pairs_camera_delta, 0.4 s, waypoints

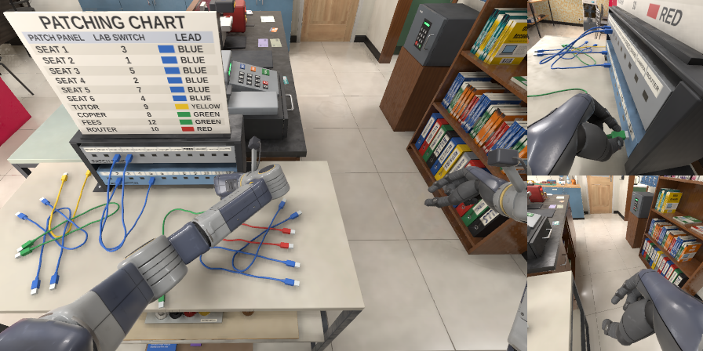R 371 43 554, -45 37 81, 53 -62 58, 15, tips 15 25 124, 15 68 125, 6 43 74, -10 40 66, -22 39 59. L -108 16 794, -7 1 100, 99 -13 7, 0, tips 12 -38 124, 16 -60 127, 7 -45 62, -10 -43 55, -22 -42 51. Base. Head 0 47. Camera 1493, 0 -68 -73

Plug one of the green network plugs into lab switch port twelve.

R: position x=+0 y=+0 z=+0 thumb thumb_x=+0 thumb_y=+0 thumb_z=+0 index index_x=+0 index_y=-1 index_z=+0 middle middle_x=+0 middle_y=+0 middle_z=+0 ring ring_x=+0 ring_y=+0 ring_z=+0 little little_x=+0 little_y=+0 little_z=+0 | L: position x=+3 y=-8 z=+8 rotation rx=+0.1 ry=+0.4 rz=+0.3 thumb thumb_x=+9 thumb_y=-38 thumb_z=-20 index index_x=+9 index_y=+44 index_z=-27 middle middle_x=+0 middle_y=+0 middle_z=+0 ring ring_x=+0 ring_y=+0 ring_z=+0 little little_x=+0 little_y=+0 little_z=+0 | head pan=-0.2 tilt=-0.1
